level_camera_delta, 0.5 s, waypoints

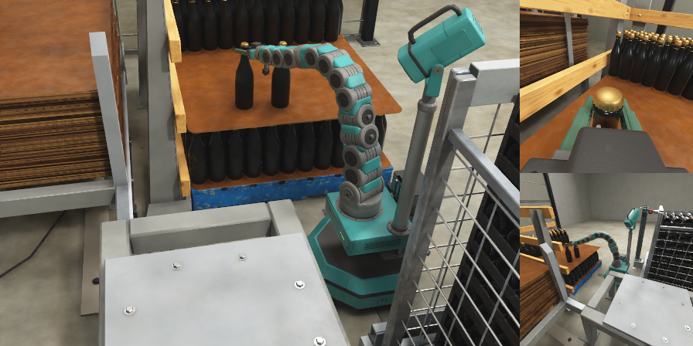R -59 1033 2261, -59 25 77, 79 0 61, 35. Camera 1762, 1 60 80, 100 -2 0

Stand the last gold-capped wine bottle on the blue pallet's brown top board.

R502500498500500500523
